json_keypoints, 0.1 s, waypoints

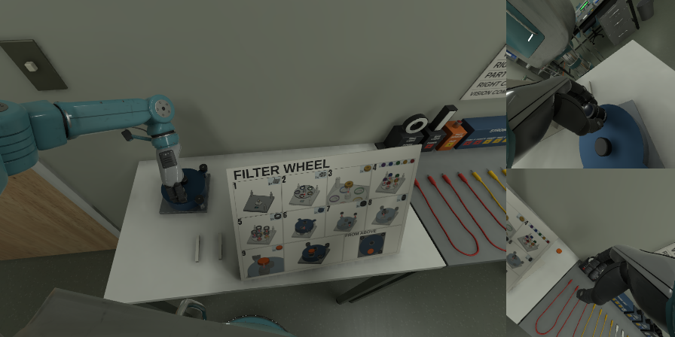R 468 -438 343, 0 0 -100, 92 39 0, 34, tips 15 22 125, 24 72 125, 6 71 125. L 420 279 80, 0 -1 -100, 85 53 0, 27, tips 15 -26 124, 24 -68 125, 6 -68 125. Base. Head 10 52. Camera 121 14 622, 60 11 -79, 18 -98 0
{"right": {"points": [467.4, -438.5, 463.1, 442.5, -448.8, 343.1, 492.7, -427.7, 343.2], "thumb": [15.2, 22.0, 124.6], "index": [24.2, 71.7, 125.5], "middle": [6.1, 71.2, 125.2]}, "left": {"points": [419.2, 279.3, 200.0, 439.7, 290.9, 80.1, 399.9, 266.3, 80.0], "thumb": [15.2, -26.4, 124.0], "index": [24.0, -68.0, 125.4], "middle": [6.0, -68.4, 125.2]}, "base": [0.0, 0.0, 0.000], "head": [0.181, 0.909]}

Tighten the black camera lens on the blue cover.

{"right": {"points": [467.2, -438.5, 462.9, 442.2, -448.4, 342.8, 492.6, -427.5, 343.0], "thumb": [15.4, 22.1, 124.3], "index": [23.8, 71.6, 125.2], "middle": [6.2, 71.0, 125.2]}, "left": {"points": [419.3, 277.8, 201.0, 435.5, 278.3, 81.1, 403.4, 277.3, 81.0], "thumb": [15.8, -38.1, 121.4], "index": [22.9, -61.3, 124.0], "middle": [6.0, -63.1, 123.4]}, "base": [0.0, -0.3, 0.000], "head": [0.175, 0.910]}
